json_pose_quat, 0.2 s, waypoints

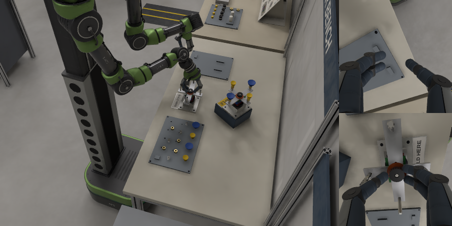R 390 177 114, 0 -1 -100, -100 -7 0, 26, tips 0 -22 145, 12 21 146, -12 22 146. L 246 488 120, 0 0 -100, -89 46 0, 36, tips 0 27 145, 12 -26 147, -12 -26 146. Base. Camera 709 -1021 1374, -22 61 -76, 94 35 1
{"right": {"position": [0.390, 0.177, 0.114], "rotation": [0.002, 0.731, -0.683, 0.002], "gripper": 0.026, "thumb": [0.000, -0.022, 0.145], "index": [0.012, 0.021, 0.146], "middle": [-0.012, 0.022, 0.146]}, "left": {"position": [0.246, 0.488, 0.120], "rotation": [0.000, 0.518, -0.856, -0.002], "gripper": 0.036, "thumb": [0.000, 0.027, 0.145], "index": [0.012, -0.026, 0.147], "middle": [-0.012, -0.026, 0.146]}, "base": [0.000, 0.000, 0.000]}

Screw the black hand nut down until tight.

{"right": {"position": [0.390, 0.177, 0.120], "rotation": [0.000, 0.749, -0.662, -0.002], "gripper": 0.027, "middle": [-0.012, 0.022, 0.147]}, "left": {"position": [0.246, 0.489, 0.120]}}
